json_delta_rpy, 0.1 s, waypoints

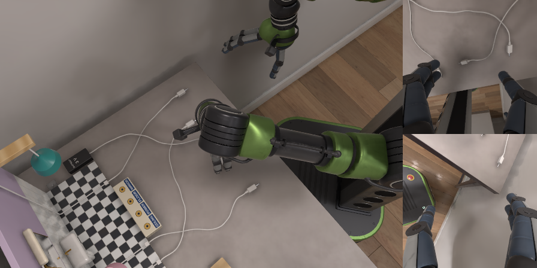R 375 -61 867, 43 18 -88, 90 -14 41, 126, tips 0 -75 146, 12 74 147, -12 74 147. L 424 198 889, -4 1 -100, 46 -89 -3, 108, tips 0 63 145, 12 -62 147, -12 -62 147. Camera 379 499 1684, 9 -37 -92, -98 -20 -2

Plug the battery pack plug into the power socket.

{"right": {"position": {"x": 0.1, "y": 0.1, "z": -0.7}, "rotation": {"roll": -0.1, "pitch": 0.3, "yaw": 0.0}}, "left": {"position": {"x": -3.3, "y": 1.6, "z": -15.2}, "rotation": {"roll": -0.3, "pitch": -1.4, "yaw": -9.0}, "grip": 0.65, "thumb": {"thumb_x": 0.0, "thumb_y": -15.1, "thumb_z": 0.1}, "index": {"index_x": 0.0, "index_y": 13.7, "index_z": 0.0}, "middle": {"middle_x": 0.0, "middle_y": 13.7, "middle_z": 0.0}}}
